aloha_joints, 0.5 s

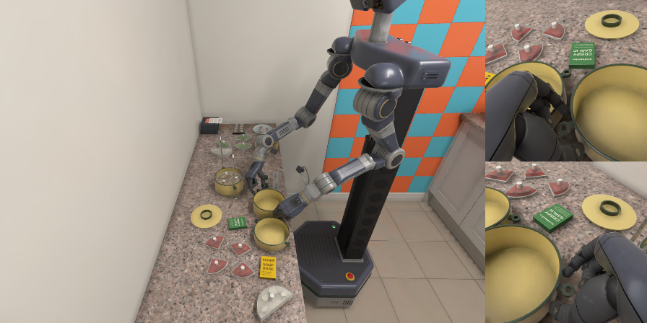R joints 8 26 -55 65 49 -43 1, 451 112 53, -27 38 -88, 82 58 0, 19, tips 15 24 124, 15 73 125, 7 44 68, -10 42 60, -22 40 55. L joints 26 -28 -1 106 25 -37 5, 362 241 53, 27 -39 -88, -82 -58 0, 23, tips 15 -21 124, 15 -74 125, 7 -44 69, -10 -41 61, -22 -40 55. Torso joints 710. Base. Camera 474 1012 872, 4 -81 -58, -100 -3 -3
[0.445, -0.496, -0.012, 1.847, 0.441, -0.651, 0.088, 0.24, 0.015, -0.021, 0.124, 0.015, -0.074, 0.125, 0.007, -0.044, 0.069, -0.010, -0.041, 0.061, -0.022, -0.040, 0.055, 0.146, 0.455, -0.962, 1.139, 0.861, -0.751, 0.013, 0.20, 0.015, 0.024, 0.124, 0.015, 0.073, 0.125, 0.007, 0.044, 0.068, -0.010, 0.042, 0.060, -0.022, 0.040, 0.055, 0.710, 0.000, 0.000, 0.000]

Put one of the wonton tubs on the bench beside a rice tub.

[0.438, -0.517, 0.049, 1.946, 0.474, -0.743, 0.072, 0.19, 0.015, -0.023, 0.125, 0.015, -0.070, 0.126, 0.006, -0.044, 0.075, -0.010, -0.039, 0.065, -0.021, -0.039, 0.060, 0.218, 0.491, -0.988, 1.223, 0.863, -0.840, 0.024, 0.19, 0.015, 0.023, 0.124, 0.015, 0.070, 0.125, 0.007, 0.044, 0.074, -0.010, 0.040, 0.066, -0.021, 0.039, 0.059, 0.710, 0.000, 0.000, 0.000]
